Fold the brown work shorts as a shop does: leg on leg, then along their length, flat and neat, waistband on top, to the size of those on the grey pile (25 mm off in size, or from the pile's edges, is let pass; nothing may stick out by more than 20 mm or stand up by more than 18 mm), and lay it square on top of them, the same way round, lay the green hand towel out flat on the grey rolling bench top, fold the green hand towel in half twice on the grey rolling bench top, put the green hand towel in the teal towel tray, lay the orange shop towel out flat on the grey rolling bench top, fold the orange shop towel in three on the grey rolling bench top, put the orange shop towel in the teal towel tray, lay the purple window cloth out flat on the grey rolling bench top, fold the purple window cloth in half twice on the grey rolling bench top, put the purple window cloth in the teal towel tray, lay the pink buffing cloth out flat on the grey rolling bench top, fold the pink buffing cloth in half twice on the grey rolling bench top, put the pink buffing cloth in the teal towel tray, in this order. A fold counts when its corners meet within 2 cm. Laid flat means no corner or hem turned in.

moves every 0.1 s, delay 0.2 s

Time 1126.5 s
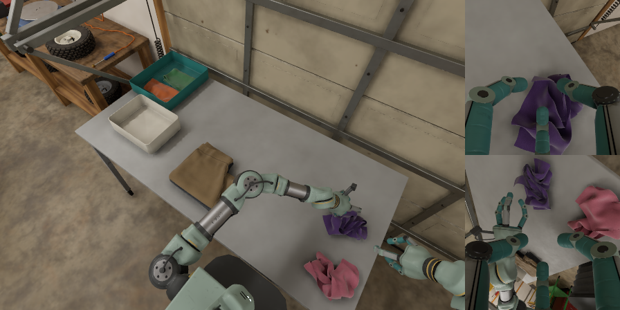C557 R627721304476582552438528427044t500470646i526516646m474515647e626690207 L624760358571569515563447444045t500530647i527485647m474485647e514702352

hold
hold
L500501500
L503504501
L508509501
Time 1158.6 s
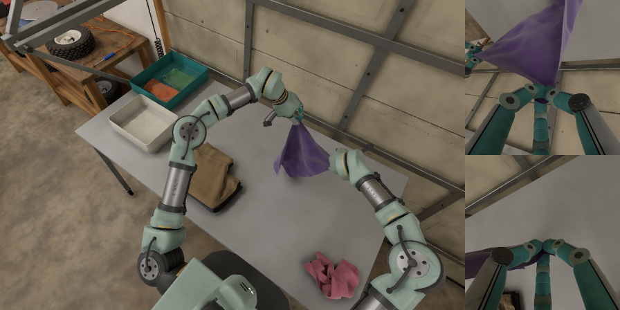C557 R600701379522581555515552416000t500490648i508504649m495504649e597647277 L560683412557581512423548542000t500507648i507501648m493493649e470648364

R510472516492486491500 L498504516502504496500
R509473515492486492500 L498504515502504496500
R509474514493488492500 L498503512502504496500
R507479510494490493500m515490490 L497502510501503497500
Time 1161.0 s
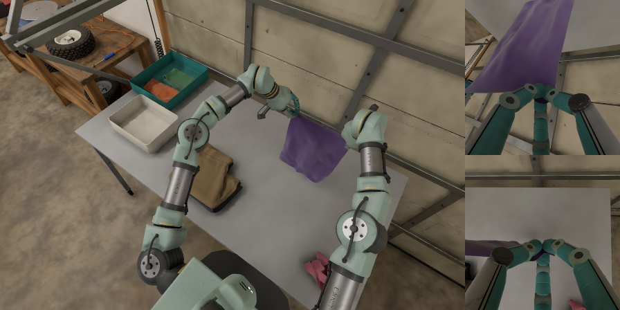C557 R606685390523585547548532418000t500490648i508504649m496504648e577653295 L560685422564576510431552550000t500506648i506501648m493493649e472655367

hold
hold
hold
hold
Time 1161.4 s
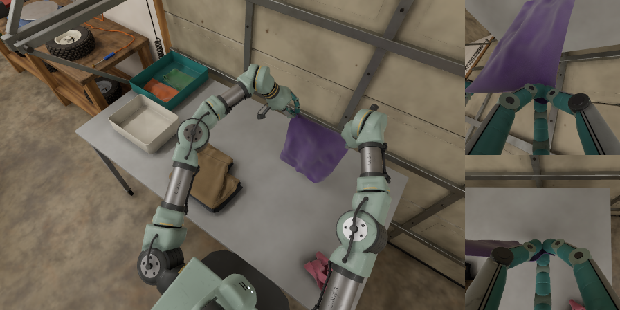C557 R606685390523585547548532418000t500490648i508504649m496504648e577653295 L560685422564576510431552550000t500506648i506501648m493493649e472655367

hold
L500500497
R500503496 L501503498500501500500
R500508496 L501507499
R500514497 L502513500501501499500
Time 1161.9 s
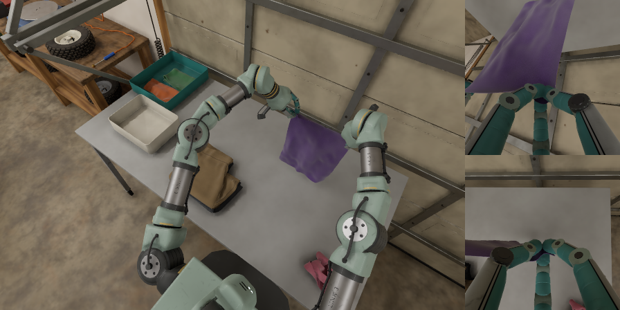C557 R606685390523585547548532418000t500490648i508504649m496504648e577653295 L560685422564576510431552550000t500506648i506501648m493493649e472655367

R500518497 L502517500502501499500
R500522497 L501521500502502500500
R500524496 L499523499502502500500
R498523492 L496523494
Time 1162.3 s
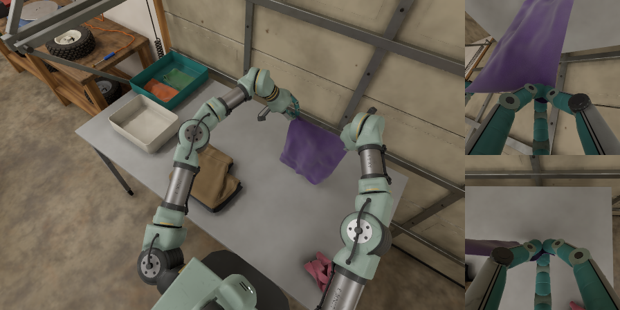C557 R607691390523585547548532418000t500490648i508504649m496504648e581654293 L561691423565576509432552552000t500506648i506501648m493493649e471659369

R494520487 L492519489
R489515481 L488515483
R486512478 L486511479
R485511478 L486511477
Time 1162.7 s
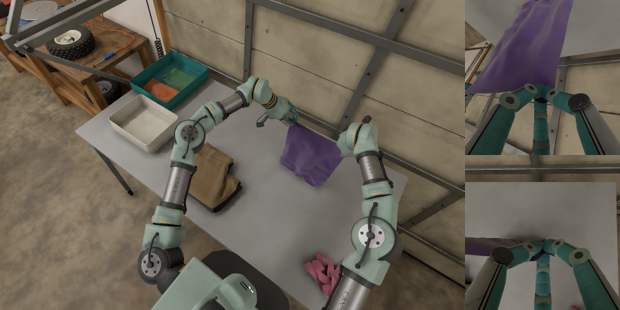C557 R606699388523585547548532418000t500490648i508504649m496504648e588652288 L559699421565576509433551553000t500506648i506501648m493493649e464661371

R485513479 L487511477
R487515480 L487514478
R489516481 L487515479
R490516481e507497491 L487516480
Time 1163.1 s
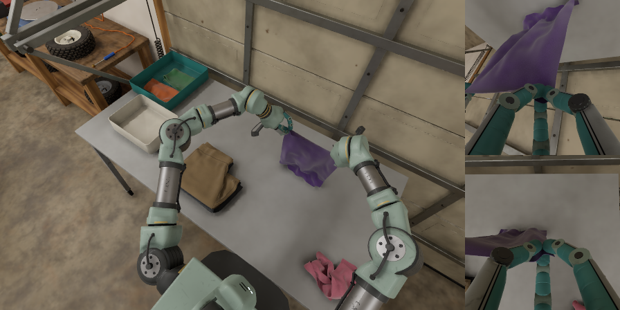C557 R600704381523585547548532418000t500490648i508504649m496504648e593649281 L554704414565575510433551553000t500506648i506501648m493493649e454661372

R488514481 L488516481
R489513481 L489514483
R489512483 L490513486
R492512486 L492510488
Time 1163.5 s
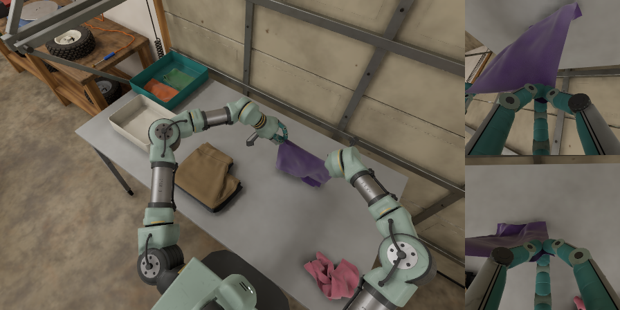C557 R596710374523585547548532418000t500490648i508504649m496504648e595646277 L550710407565575510433551553000t500506648i506501648m493493649e446662372

R494509489 L495507490
R497505492
L499500496
hold
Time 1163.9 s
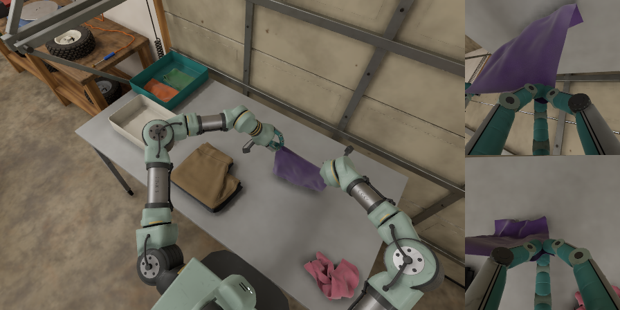C557 R593714370523585547548532418000t500490648i508504649m496504648e597646276 L547714403565575509433551553000t500506648i506501648m493493649e443663372

hold
hold
hold
hold
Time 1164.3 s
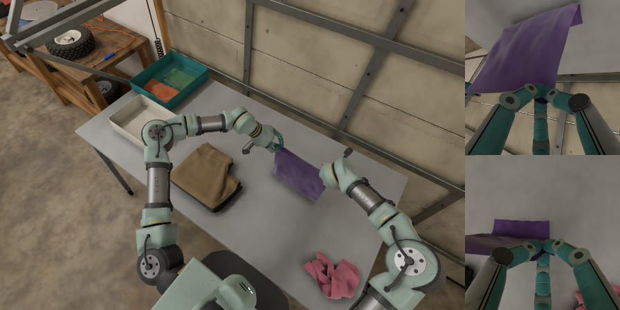C557 R593715370523585547548532418000t500490648i508504649m496504648e597646275 L547715403565576509433551553000t500506648i506501648m493493649e443663372

L500498499
R501498498
L501498499
hold
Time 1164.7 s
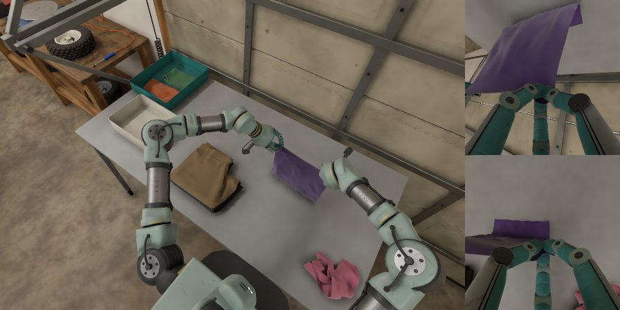C557 R593715370523585547548532418000t500490648i508504649m496504648e597646275 L547714403565576509433551553000t500506648i506501648m493493649e443663372

hold
hold
hold
hold
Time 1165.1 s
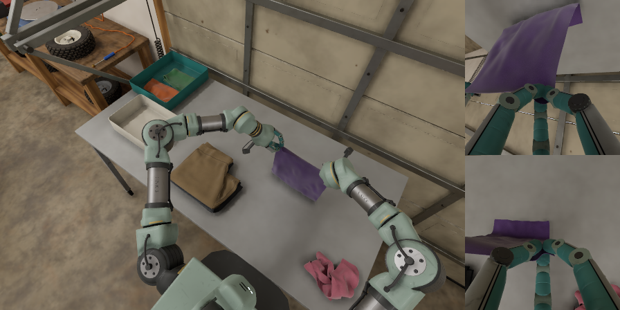C557 R593714370523585547548532418000t500490648i508504649m496504648e597646275 L547714403565576509433551553000t500506648i506501648m493493649e443663372

R498503495 L497503496501501500500
R496507492500500501500 L494507492501501501500
R491513487 L491514487502502502500
R488517483499500501500 L490517483502502502500
R485522479 L487522480503503502500
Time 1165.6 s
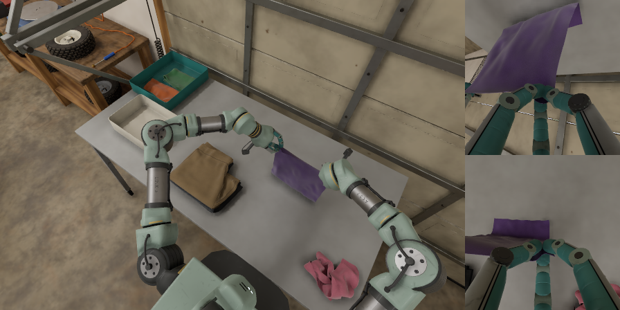C557 R592716368522586547547532418000t500490648i508504649m496504648e598646275 L546716402565576509433551554000t500506648i506501648m493493649e441663372

R485525478499500501500 L484525477503503502500
R484526478499500501500 L481528475504504503500
R484526478499500501500 L481528475503504503500
R483526477498500501500 L482527474503504503500e488513501
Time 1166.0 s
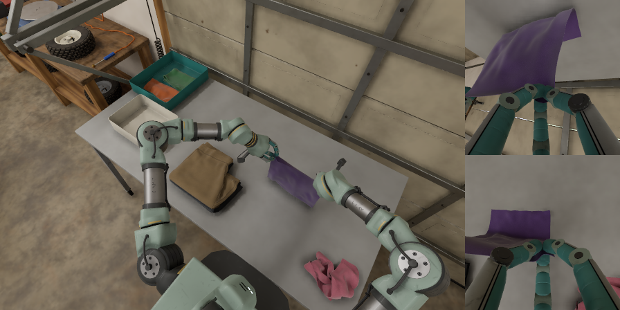C557 R588723363522586546547532418000t500490648i508504649m496504648e599647274 L542724396563577509434547558000t500506648i506501648m493493649e438664371

R483528476 L483527474503503503500
R482529477498500501500 L483527474503503503500e488522503
R482529478 L483527475503504503500
R484529477499500502500e502511508 L483529476503504503500e489524503
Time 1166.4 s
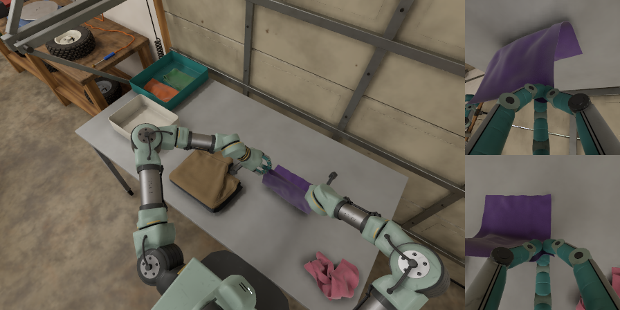C557 R581735354521587544547531417000t500490648i508504649m496504648e600650275 L535736386560579510435542563000t500506648i506501648m493493649e431669371

R485529476 L484529478503504503500e491525503
R485528476499500502500 L485530478503504503500
R484529477498500501500 L484531478502504503500e492528502
R484529477497500501500 L485530477502505504500
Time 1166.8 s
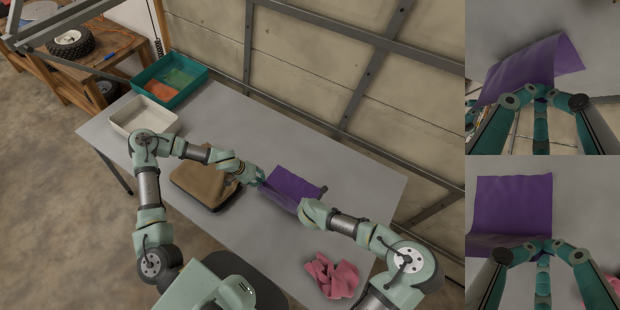C557 R575746346520588543546531417000t500490648i508504649m496504648e601654277 L528747378558581510437537568000t500506648i506501648m493493649e427678372

R484529477497500502500 L486529477503505504500
R485528478 L488527479503505504500e500519502
R487526480498500502500 L490525480502504503500
R490520485 L492519484502503503500
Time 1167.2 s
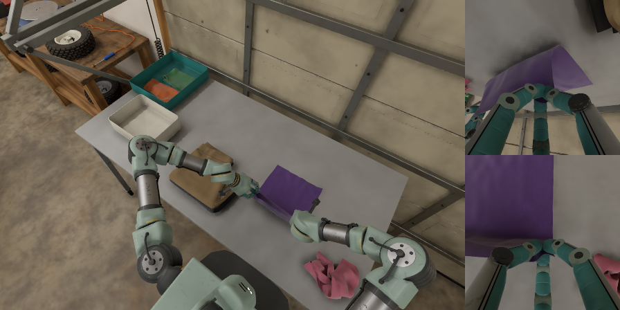C557 R569757338518590540545529416000t500490648i508504649m496504648e601660281 L523758370555583509439532573000t500506648i506501648m494493649e425686373

R493515489499500501500 L493515488502503502500
R495508493 L496508493
L498502496
hold
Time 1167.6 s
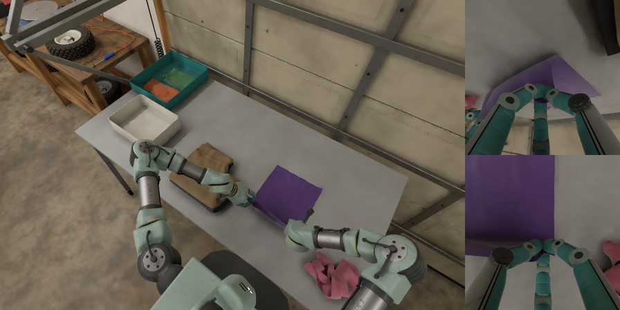C557 R565765333517591539545528415000t500490648i508504649m496504648e602666283 L520766365553585509442528576000t500506648i506501648m494493649e425690373

hold
R501498499
L500499499
B499500500
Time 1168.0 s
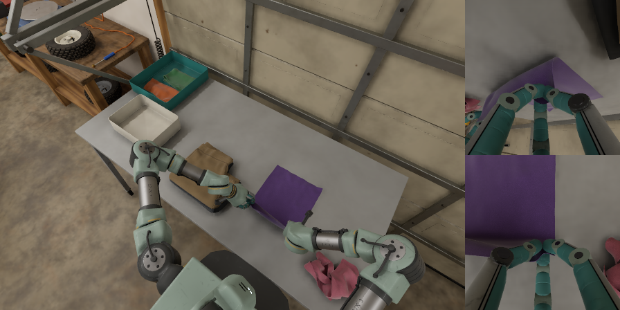C557 R565765333516591539545528415000t500490648i508504649m496504648e601666284 L520766365553585509442528576000t500506648i506501648m494493649e425690373

B491500500
B477500500
B461500500
B449500500
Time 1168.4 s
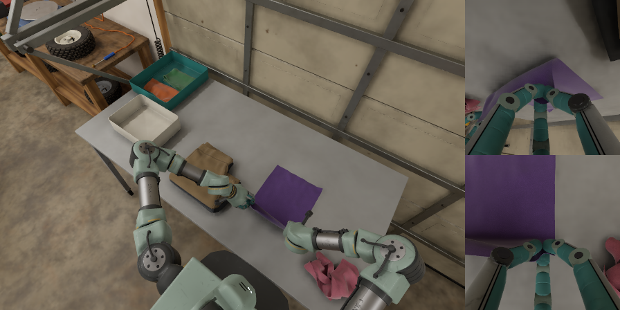C557 R564766331516591538545528415000t500490648i508504649m496504648e599666280 L518767363552585508442528576000t500506648i506501648m494493649e422690369

B443500500
B443500500
B450500500
B463500500
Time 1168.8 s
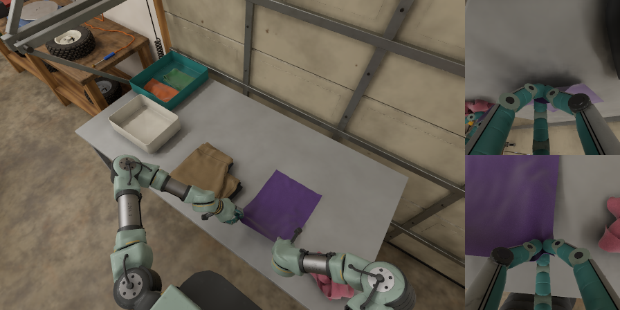C557 R549764311517590539545528415000t500490648i508504649m496504648e586665263 L504765343553584509442528576000t500506648i506501648m494493649e409690352

B480500500
hold
hold
hold
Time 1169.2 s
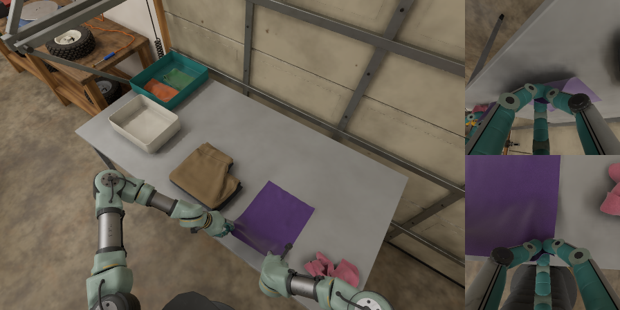C557 R543765303517591539545528415000t500490648i508504649m496504648e580666254 L498766336553584509442528576000t500506648i506501648m494493649e404690344

hold
hold
hold
hold
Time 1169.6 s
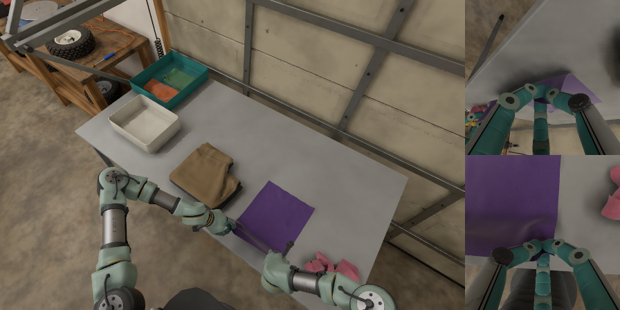C557 R544765304516591539545528415000t500490648i508504649m496504648e580666255 L499766337553585509442528576000t500506648i506501648m494493649e403690344

hold
hold
hold
hold
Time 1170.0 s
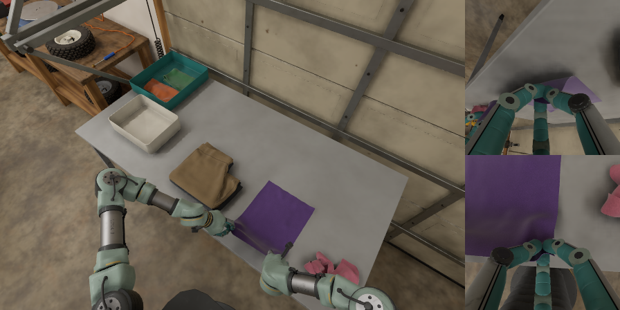C557 R544765304516591539545528415000t500490648i508504649m496504648e580666255 L499766337553585509442528576000t500506648i506501648m494493649e403690344

hold
hold
hold
hold
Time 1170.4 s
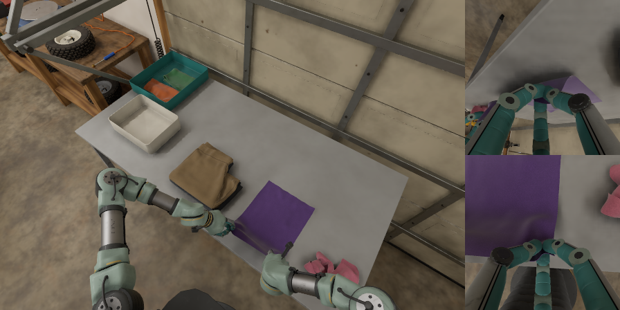C557 R544765304517591539545528415000t500490648i508504649m496504648e580666255 L498766336553585509442528576000t500506648i506501648m494493649e403690344

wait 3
R499502496 L499501496
R498505494e502504501 L498504494e500509500
R497510491 L496509491
R497514489 L494513489501499501500e498518499
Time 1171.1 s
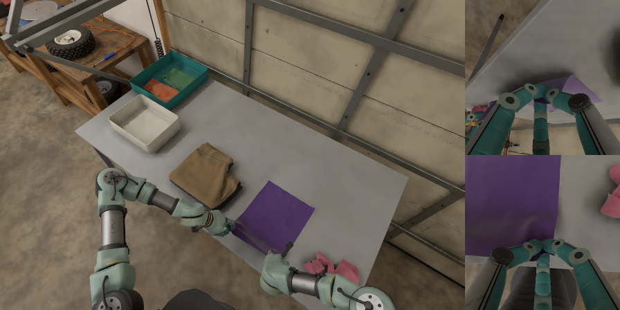C557 R544766304516591539545528415000t500490648i508504649m496504648e580666255 L498766336553585509442528576000t500506648i506501648m494493649e403691344

R496519488499499500500 L493517488
R496521488 L493520489501499501500e498523498
R496521490 L494520491501499501500
R497520490 L495519492501499502500e500522498
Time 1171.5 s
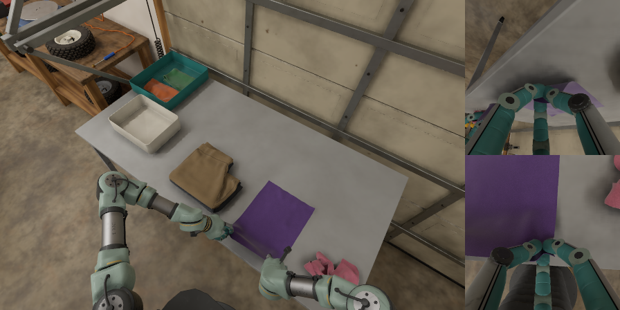C557 R542771300516591538546527415000t500490648i508504649m496504648e580672257 L496772333552585510441527576000t500506648i506501648m494493649e402698343

R497516493 L497514493
R498512494 L498511495
R499507496 Le500509498
L500501498
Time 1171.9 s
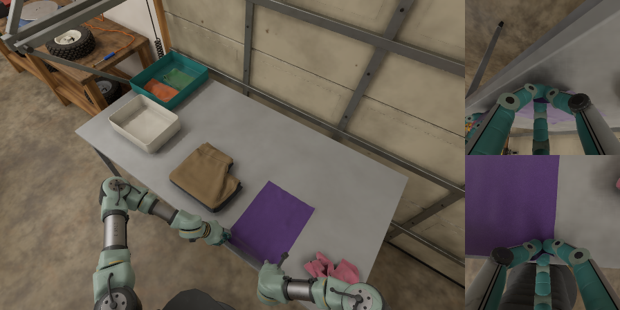C557 R541778298516591538546527415000t500490648i508504649m495503648e580677258 L495778330550586511440526576000t500506648i506501648m494493650e402703343

hold
hold
L500499499
hold
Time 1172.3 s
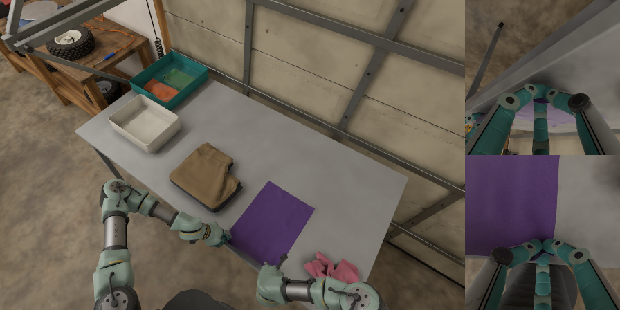C557 R541780297516591538546527415000t500490648i508504649m495504648e580679258 L495780330550586511440526576000t500506648i506501648m494492649e402706342

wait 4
R500498499t500509495i487493492m512492492 L500497499t500492495i488503493m513511491
R499496500t500497497i500500496m498500496 L500496498t500505498i501496497m500504495
R498494500t500485498i513508498m484509498 L501494498t500518499i515488499m485496497
R498493500t500481499i518511499m479512499 L501493497t500522500i520485500m480492498
R499492499t500483500i518511500m479512500 L501492498t500519500i519485501m481491500
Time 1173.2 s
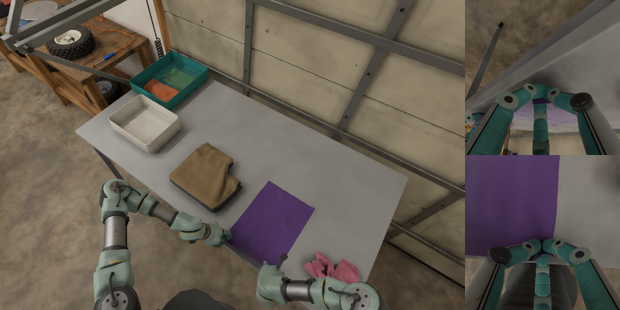C557 R541779297516591538546527415007t500486646i510505646m492504646e580678258 L495779330550586511440526576005t500512646i509498645m492494647e401705342

R500492499t500492500i510506500m489506500 L501491498i510492500m489494500
R501490499 L501489499i504497500m496498500
R502488499 L500487498t500501500
R502483499 L500483499
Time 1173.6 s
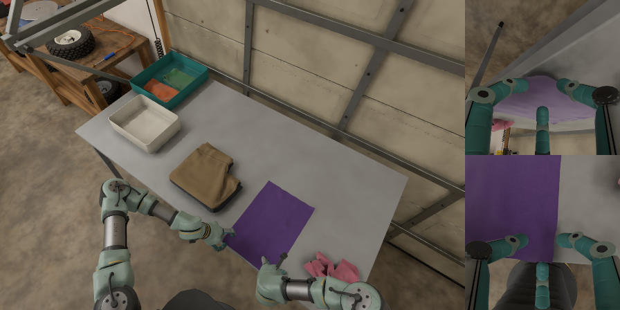C557 R540777298516591538546527415044t500470646i526515646m474515646e580676258 L495776330550586511440526576044t500530646i526485646m474485646e401704342

R502479499 L500479500
R501478499e499480495 L500478501e500486502
R501481500 L500481501
R501488499
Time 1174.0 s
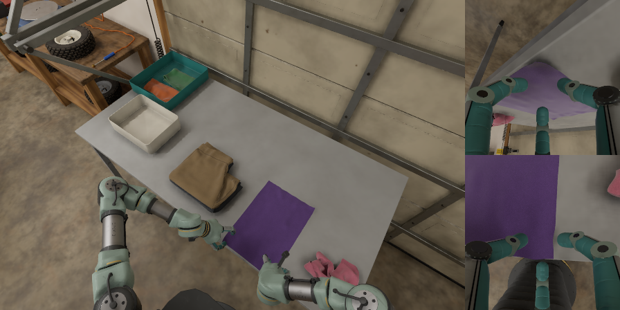C557 R541770298516591538546527415045t500470646i526515646m474515646e581670256 L495770330550586511440526576045t500530646i526485646m474485647e400701342

R501494499
L501498499
hold
hold
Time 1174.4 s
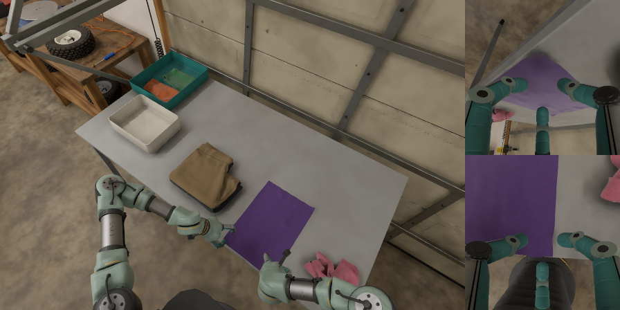C557 R541767298516591538546527415045t500470646i526515646m474515646e580667255 L495767331550586511440526576045t500530646i526485646m474485647e400699342

hold
B499501500
B492505501
B478511502
L497498497 B464519503
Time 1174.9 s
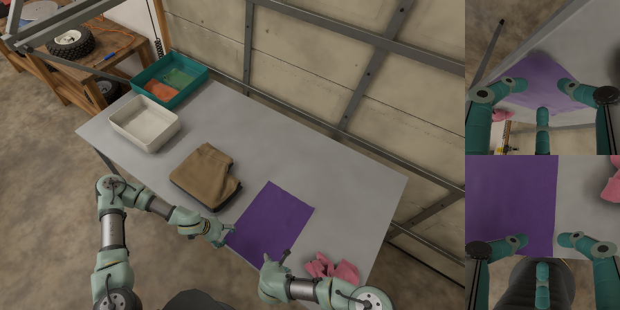C557 R541768298516591538546527415045t500470646i526515646m474515646e579667255 L495767331550586511440526576045t500530646i526485646m474485647e399698342

B456523504
B455524504
B461521504
B474514502
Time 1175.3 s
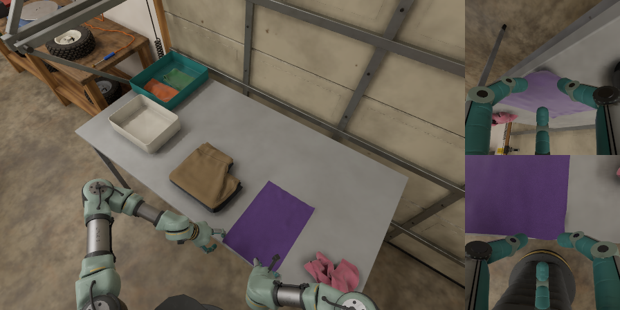C557 R525767291516591538547527416045t500470646i526515646m474515646e562667248 L478767323550586512439525575045t500530646i526485646m474485647e381698333

hold
hold
hold
hold
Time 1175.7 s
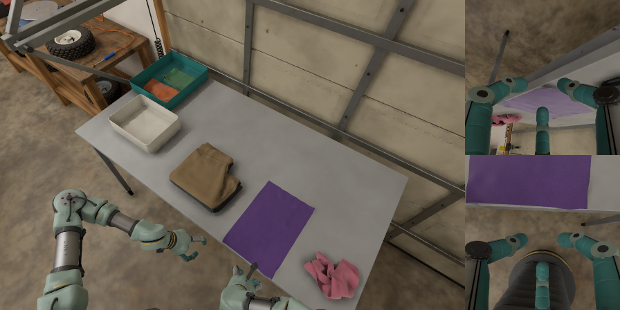C557 R515767287516591538547527416045t500470646i526515646m474515646e556668244 L468767319550586512439526575045t500530646i526485646m474485647e375699330

hold
hold
hold
hold
